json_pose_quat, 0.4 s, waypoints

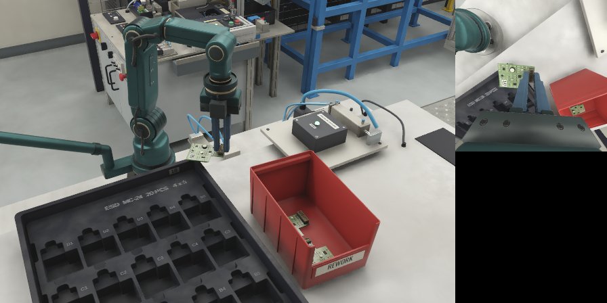R 177 108 114, 0 1 -100, 62 79 0, 10. Camera 893 -258 712, -70 37 -61, 47 88 0
{"arm": {"position": [0.177, 0.108, 0.114], "rotation": [0.003, -0.327, -0.945, -0.004], "gripper": 0.010}}

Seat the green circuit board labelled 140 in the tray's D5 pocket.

{"arm": {"position": [0.195, 0.074, 0.114], "rotation": [0.001, -0.029, -1.000, -0.002], "gripper": 0.006}}
